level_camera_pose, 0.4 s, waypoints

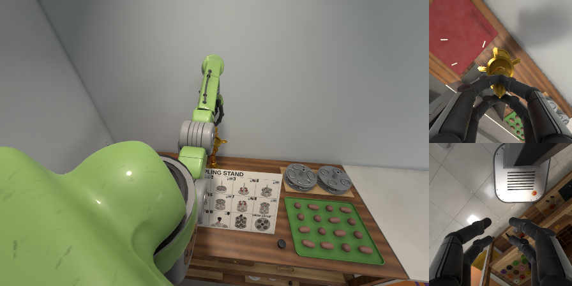R 237 846 -116, 0 100 0, -64 0 77, 29, tips 18 -23 147, 18 23 146, -18 23 146, -18 -23 147. L -8 466 664, 0 100 0, 78 0 63, 0, tips 19 2 145, 18 -7 146, -18 -3 144, -18 6 145. Base. Head 50 42. Camera 1654, 0 67 74, 100 0 0
R559712221500600500436500577029t500500500i500500500m500500500r500500500 L498617416500600500578500563000t500500500i500500500m500500500r500500500 B500500500 E500500

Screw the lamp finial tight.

L498617416500600500577500563007t499515500i500492500m500488502r500510501
